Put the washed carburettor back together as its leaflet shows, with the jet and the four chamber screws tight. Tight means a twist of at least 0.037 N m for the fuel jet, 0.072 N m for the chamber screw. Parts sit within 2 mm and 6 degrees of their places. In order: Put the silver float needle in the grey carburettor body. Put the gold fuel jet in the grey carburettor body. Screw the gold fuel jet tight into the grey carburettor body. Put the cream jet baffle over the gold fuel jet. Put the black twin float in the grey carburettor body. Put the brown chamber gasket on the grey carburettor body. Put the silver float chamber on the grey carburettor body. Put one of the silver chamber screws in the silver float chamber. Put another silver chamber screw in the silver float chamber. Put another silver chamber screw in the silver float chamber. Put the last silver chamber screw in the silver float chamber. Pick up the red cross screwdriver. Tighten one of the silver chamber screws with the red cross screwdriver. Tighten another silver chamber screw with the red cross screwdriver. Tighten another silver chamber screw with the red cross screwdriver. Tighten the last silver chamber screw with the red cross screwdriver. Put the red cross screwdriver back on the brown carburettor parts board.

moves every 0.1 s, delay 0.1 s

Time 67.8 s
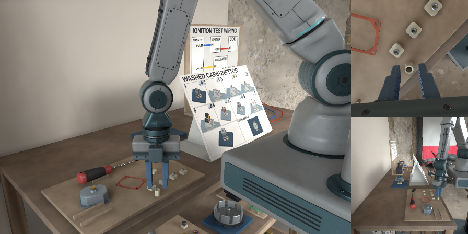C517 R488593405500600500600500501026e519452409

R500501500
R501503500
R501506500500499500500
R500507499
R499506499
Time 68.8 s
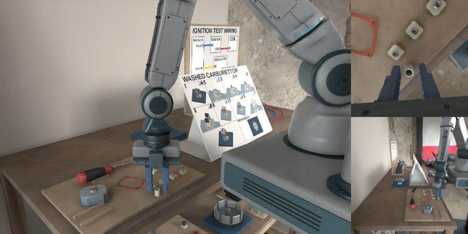C517 R488596405500600500600500502026e517454408

R500500500
hold
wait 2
R500492500
R500482500e514488506
R499469504
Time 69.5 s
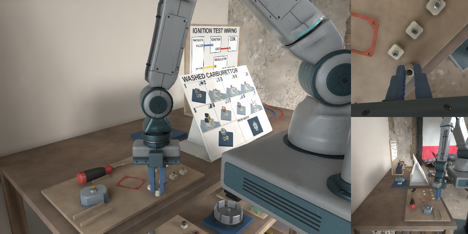C517 R488594405500600500600500502012e519452409

R497463511500501500500
R493466522500504500500
R490475533500508500500
R486486545500511500500
R483492553500512500500
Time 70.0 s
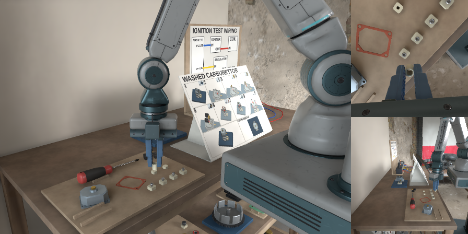C517 R485580413500600501600500496012e529445415

R482494557500512500500
R481493557500511500500
R482493557500511500500
R482494557500511500500
R483494556500512500500e496513526
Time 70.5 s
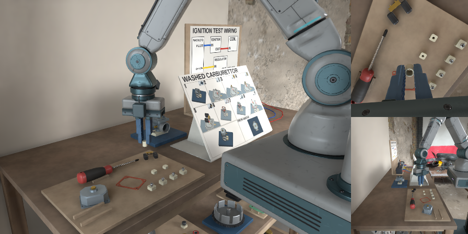C517 R475575443501600500597499474012e529449430

R484494555500512500500e497514526
R487494556501512500500
R491495557501511500500
R496494557500511501500
R503493558500512501500
